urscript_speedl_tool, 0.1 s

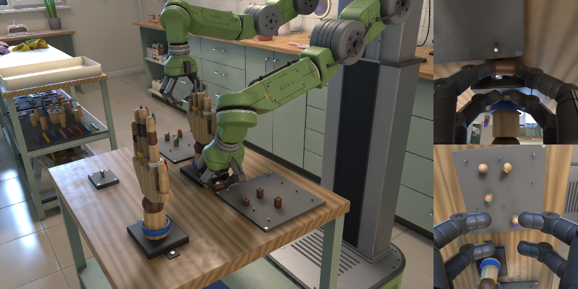R -114 350 1101, 0 100 -1, 86 0 51, 26, tips 19 -22 131, 18 21 131, -18 20 131, -18 -20 130. L -23 465 837, -21 86 47, -91 0 -41, 21, tips 19 17 146, 18 -20 146, -18 -13 145, -18 13 145. Base. Camera 1269, -2 40 91, 100 5 0

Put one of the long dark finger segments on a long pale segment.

speedl(in_tool([0.000, -0.003, 0.002, 0.00, 0.00, 0.00]), a=5) # right
rq_move(201) # right
set_thumb([0.000, 0.000, 0.000]) # right
set_index([0.000, 0.000, 0.000]) # right
set_middle([0.000, 0.000, 0.000]) # right
set_ring([0.000, 0.000, 0.000]) # right
speedl(in_tool([-0.025, -0.006, -0.061, -0.02, 0.01, -0.04]), a=5) # left
rq_move(243) # left
set_thumb([0.000, 0.000, 0.000]) # left
set_index([0.000, 0.000, 0.000]) # left
set_middle([0.000, 0.000, 0.000]) # left
set_ring([0.000, 0.000, 0.000]) # left
set_base([0.000, 0.000, 0.00])
